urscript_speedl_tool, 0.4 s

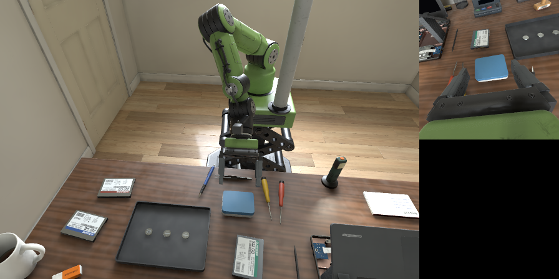R 83 556 428, -7 54 -84, -100 0 9, 94. Camera 623, 0 68 74, 100 1 0

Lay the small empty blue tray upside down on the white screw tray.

speedl(in_tool([0.052, -0.002, -0.131, 0.00, 0.00, 0.00]), a=5)
rq_move(0)
